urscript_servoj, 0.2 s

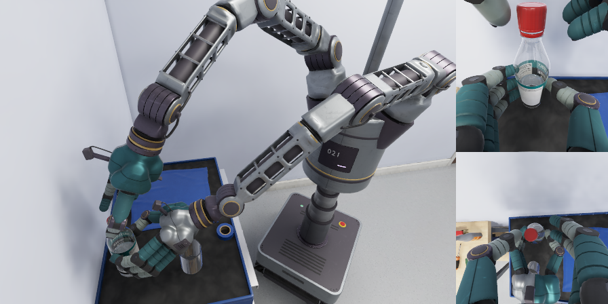R joints 6 52 -2 62 138 -41 -26, 999 -413 244, 41 -23 -88, -71 -69 -15, 73, tips 0 -41 232, 37 57 242, 0 60 235, -37 124 232. L joints -21 89 -1 52 136 17 -73, 998 -408 101, 64 -64 -43, -70 -71 0, 64, tips 0 47 231, 37 -43 234, 0 -46 234, -37 -45 234. Torso joints 305. Camera 1224 85 834, -67 -42 -61, -55 84 2
servoj([0.1038, 0.9163, -0.0376, 1.0904, 2.4032, -0.7141, -0.4600]) # right
rq_move(163) # right
set_thumb([0.000, -0.041, 0.232]) # right
set_index([0.037, 0.057, 0.242]) # right
set_middle([0.000, 0.060, 0.235]) # right
set_ring([-0.037, 0.124, 0.232]) # right
servoj([-0.3721, 1.5468, -0.0229, 0.9159, 2.3737, 0.2937, -1.2760]) # left
rq_move(174) # left
set_thumb([0.000, 0.047, 0.231]) # left
set_index([0.037, -0.043, 0.234]) # left
set_middle([0.000, -0.046, 0.234]) # left
set_ring([-0.037, -0.045, 0.234]) # left
set_torso([0.305])

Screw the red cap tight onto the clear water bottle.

servoj([0.1688, 0.9293, 0.0548, 1.0258, 2.4725, -0.7883, -0.5894]) # right
set_thumb([0.000, -0.041, 0.231]) # right
set_index([0.037, 0.053, 0.241]) # right
set_middle([0.000, 0.059, 0.234]) # right
servoj([-0.3725, 1.5533, -0.0231, 0.9100, 2.3749, 0.2935, -1.2762]) # left
rq_move(192) # left
set_thumb([0.000, 0.028, 0.227]) # left
set_index([0.037, -0.034, 0.232]) # left
set_middle([0.000, -0.033, 0.231]) # left
set_ring([-0.037, -0.034, 0.232]) # left
